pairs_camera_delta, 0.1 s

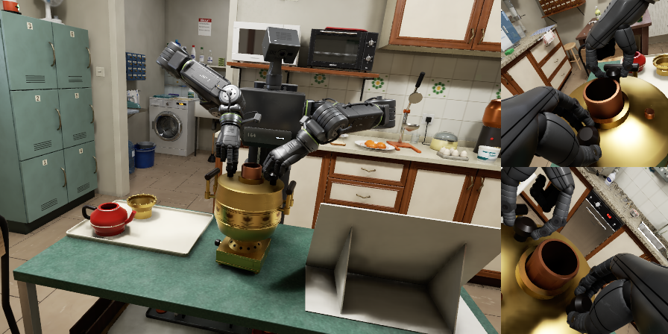R -52 2 870, -8 95 30, 1 30 -95, 19, tips 13 23 104, 19 53 105, 6 56 106, -8 34 53, -17 33 48. L 64 21 839, -25 78 58, 88 -7 47, 20, tips 12 -23 104, 20 -55 105, 5 -57 105, -9 -36 47, -18 -36 43. Base. Camera 532, 8 -95 -29

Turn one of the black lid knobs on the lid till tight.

R: position x=+0 y=-1 z=-2 rotation rx=-3.6 ry=+32.8 rz=+10.4 grip=-16 thumb thumb_x=+1 thumb_y=+15 thumb_z=-4 index index_x=-1 index_y=-6 index_z=-2 middle middle_x=-1 middle_y=-10 middle_z=-4 ring ring_x=+0 ring_y=+0 ring_z=-2 little little_x=+0 little_y=+0 little_z=-2 | L: position x=+1 y=+0 z=+0 rotation rx=+0.0 ry=-0.1 rz=+0.0 grip=-15 thumb thumb_x=+1 thumb_y=-11 thumb_z=-3 index index_x=-1 index_y=+6 index_z=-1 middle middle_x=+0 middle_y=+6 middle_z=-2 ring ring_x=+0 ring_y=+0 ring_z=+0 little little_x=+0 little_y=+0 little_z=+0 | base forward=+0 left=+0 turn_left=+0.0
